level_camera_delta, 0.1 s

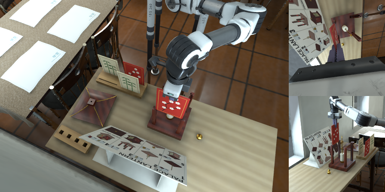R 86 561 308, 0 100 0, 40 0 92, 3. Base. Camera 929, -2 88 48, 100 3 0

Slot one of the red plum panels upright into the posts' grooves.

R500513500500500500497 B500500500
